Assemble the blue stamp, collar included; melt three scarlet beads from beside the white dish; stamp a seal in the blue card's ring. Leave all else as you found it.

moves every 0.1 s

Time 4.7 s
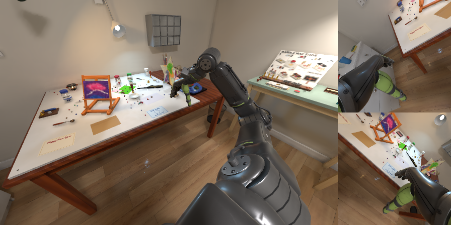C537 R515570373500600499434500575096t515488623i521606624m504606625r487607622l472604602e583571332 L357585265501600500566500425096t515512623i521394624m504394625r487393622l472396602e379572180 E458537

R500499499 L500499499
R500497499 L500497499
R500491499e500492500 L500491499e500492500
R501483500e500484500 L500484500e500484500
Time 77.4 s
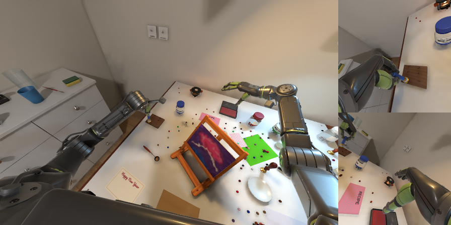C548 R588606377464587535438450560096t515488623i521606624m504606625r487607622l472604602e600588279 L469623364500600501512501401006t516463624i524442625m506443625r490460560l479460554e412602298 E510548

L499500499
L499501498
L498502497500507500500r499499498l500499498
L498502498499525500500
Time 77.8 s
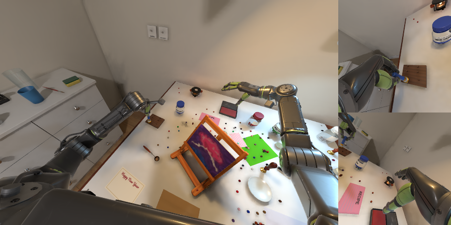C548 R588606377464587535438450560096t515488623i521606624m504606625r487607622l472604602e600588279 L469624363500600501503501400006t516463624i524442625m506443625r490460557l479460552e411601298 E510548

L497502499499540501500
L497503499499546501500t501480492m500509496r500498499l500499499
L497503499499547500500
L497503500499547500500
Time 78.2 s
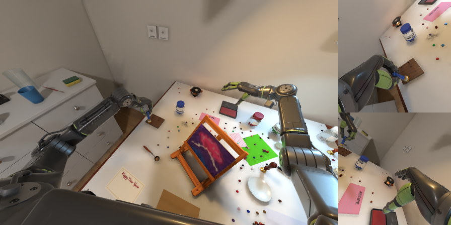C548 R589606377464587535438450560096t515488623i521606624m504606625r487607622l472604602e600588279 L468624363499600500447500415006t516463624i524442625m506444625r490458556l478458551e400594296 E510548

L498503501499547500500
L498503500499547500500
L498504500499547500500
L498504500499547500500
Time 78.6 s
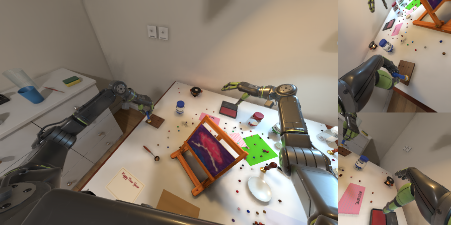C548 R588606377464587535438450560096t515488623i521606624m504606625r487607622l472604602e600588279 L468624364499600501403500477006t516463624i524442625m506444625r490458556l478458551e400589301 E510548

L499503499499547500500
L499504499499548501500
L499504500499548501500
L499504499499547501500
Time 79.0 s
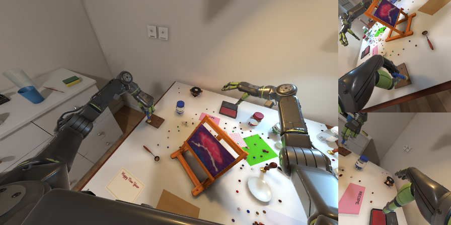C548 R588606377464587535438450560096t515488623i521606624m504606625r487607622l472604602e600588279 L468624365500600501407500538006t516463624i524442625m506444625r490458556l478458551e413585312 E510548

L499504499499545501500
L498503499499530501500
L498503499
L498503499500502501500t499480492
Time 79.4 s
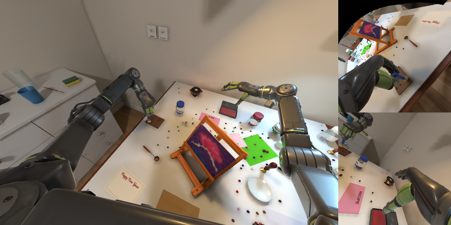C548 R588606377464587535438450560096t515488623i521606624m504606625r487607622l472604602e599588279 L468624365501600500432500573006t516463624i524442625m506444625r490458556l478458551e424580318 E510548

hold
L499499499500500500500
hold
hold
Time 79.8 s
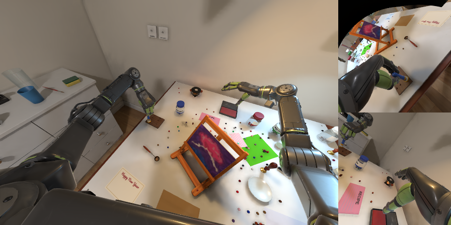C548 R588606377464587535438450560096t515488623i521606624m504606625r487607622l472604602e600588279 L468624364501600500432500573006t515463624i524442625m506443625r490458556l478458551e424580318 E510548

hold
hold
L499500499t500486495i498510497m500506497
L499501499t500496499i499503499m500502499
